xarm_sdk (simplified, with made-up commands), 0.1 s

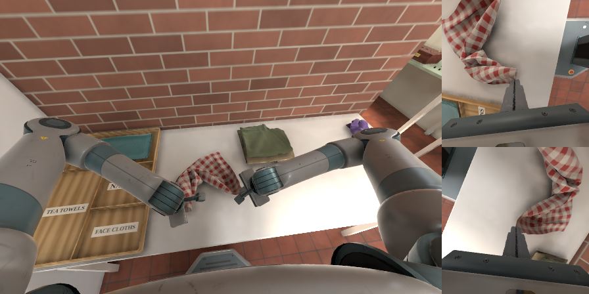R 410 -140 901, 30 11 -95, 89 33 32, 2. L 359 124 916, 21 5 -98, -95 -21 -22, 2. Base. Head -7 51. Camera 132 -10 1573, 63 -7 -78, -11 -99 0
right.set_servo_cartesian([410.4, -140.2, 901.0, 161.5, 0.2, 110.6])
right.set_gripper_position(12)
left.set_servo_cartesian([359.3, 123.7, 915.9, -167.3, 0.4, -77.4])
left.set_gripper_position(15)
base.move(0.0, 0.0, 0.0)
head.move(-6.5, 50.6)

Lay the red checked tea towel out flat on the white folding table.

right.set_servo_cartesian([367.4, -156.6, 862.3, 163.1, -0.1, 110.6])
right.set_gripper_position(0)
left.set_servo_cartesian([324.5, 107.6, 874.4, -169.1, 0.0, -78.9])
left.set_gripper_position(4)
base.move(0.0, -0.1, 0.0)
